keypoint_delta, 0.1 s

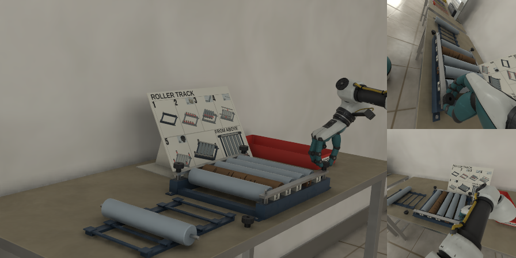R 437 440 1794, 0 100 0, -94 0 -33, 22, tips 16 28 124, 25 65 125, 6 64 125, -11 43 56, -22 42 51. Base. Camera 532, 1 19 98, 100 -5 0

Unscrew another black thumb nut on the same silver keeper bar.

R500499500490501495512501503t500499500i500499500m500499500r500500500l501500500 B500500500
